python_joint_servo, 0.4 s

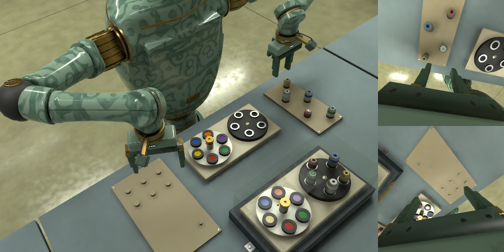R joints 131 62 -113 116 -109 107 -133, 431 -298 1042, 0 0 -100, -50 -86 0, 108. L joints 118 70 -106 143 128 -104 105, 321 260 982, -1 0 -100, 0 -100 0, 47. Torso joints 295. Camera 936 -494 1764, -58 34 -74, 58 81 -8
right.servo_j([2.278, 1.080, -1.980, 2.028, -1.903, 1.863, -2.317])
right.gripper.move(0.108)
left.servo_j([2.058, 1.218, -1.856, 2.496, 2.231, -1.811, 1.825])
left.gripper.move(0.047)
torso.move(0.295)

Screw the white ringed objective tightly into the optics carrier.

right.servo_j([2.279, 1.080, -1.980, 2.027, -1.902, 1.865, -2.326])
left.servo_j([1.949, 1.174, -1.868, 2.396, 2.094, -1.740, 1.744])
left.gripper.move(0.044)
